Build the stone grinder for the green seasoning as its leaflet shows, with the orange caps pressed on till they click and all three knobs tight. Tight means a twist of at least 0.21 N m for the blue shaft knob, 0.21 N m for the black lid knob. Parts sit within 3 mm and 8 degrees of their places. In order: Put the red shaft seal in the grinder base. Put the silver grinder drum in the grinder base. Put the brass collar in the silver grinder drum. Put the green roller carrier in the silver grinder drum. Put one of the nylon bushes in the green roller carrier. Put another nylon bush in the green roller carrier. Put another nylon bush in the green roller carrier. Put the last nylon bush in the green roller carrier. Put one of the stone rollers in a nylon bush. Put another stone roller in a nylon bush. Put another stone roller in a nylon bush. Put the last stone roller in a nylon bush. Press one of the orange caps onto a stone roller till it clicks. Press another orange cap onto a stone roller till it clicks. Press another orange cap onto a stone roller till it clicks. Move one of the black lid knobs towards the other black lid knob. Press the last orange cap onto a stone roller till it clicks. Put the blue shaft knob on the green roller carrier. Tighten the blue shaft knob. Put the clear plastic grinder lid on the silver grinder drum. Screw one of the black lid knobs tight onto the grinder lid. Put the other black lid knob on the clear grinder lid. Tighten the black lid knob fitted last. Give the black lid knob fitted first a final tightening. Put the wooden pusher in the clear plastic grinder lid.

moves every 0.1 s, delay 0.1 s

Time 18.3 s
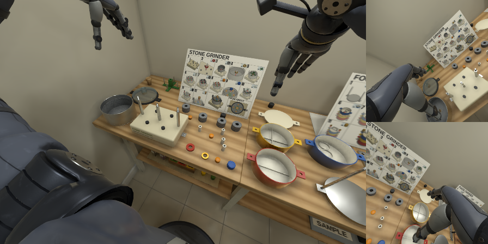C547 R566551336500600500553500585096t515488623i521606624m504606625r487607622l472604602e607531261 L447534368500600500448500415096t515512623i521394624m504394625r487393622l472396602e388535306 E532547

hold
E491499
E468498
E435496
E402494
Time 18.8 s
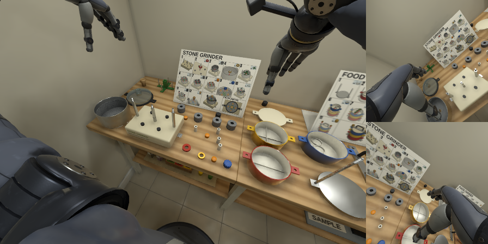C547 R558551340500600500546500589096t515488623i521606624m504606625r487607622l472604602e605532269 L438535364500600500454500411096t515512623i521394624m504394625r487393622l472396602e383535297 E528546

E376492
E363491
E363491
E378492
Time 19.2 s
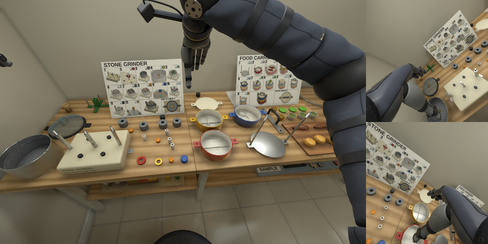C545 R495552354500600500496500600096t515488623i521606624m504606625r487607622l472604602e571532315 L379535313500600500504500400096t515512623i521394624m504394625r487393622l472396602e365536229 E498544

E405494
E441497
hold
hold
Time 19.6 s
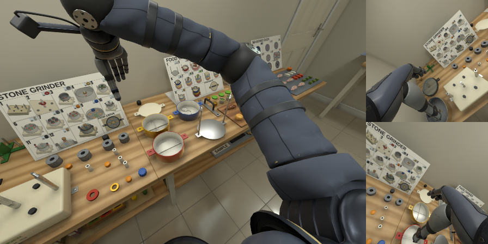C543 R448552342500600500458500591096t515488623i521606624m504606625r487607622l472604602e533533335 L356536260500600500542500409096t515512623i521394624m504394625r487393622l472396602e376536176 E475543

hold
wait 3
E501500
E514501
E539505
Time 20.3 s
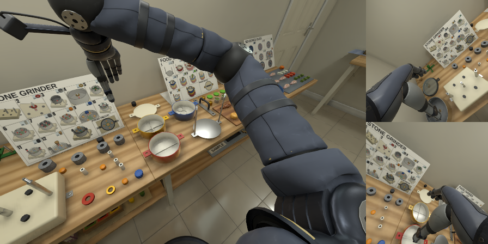C543 R446552341500600500456500590096t515488623i521606624m504606625r487607622l472604602e531533336 L356536257500600500544500410096t515512623i521394624m504394625r487393622l472396602e377536174 E474543

E572509
E604514
E628517
E642519
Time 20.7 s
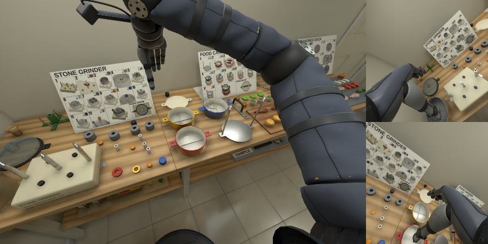C546 R493551354500600500494500600096t515488623i521606624m504606625r487607622l472604602e570532316 L378535311500600500506500400096t515512623i521394624m504394625r487393622l472396602e365535226 E497546

E644519
E634517
E613514
E581510
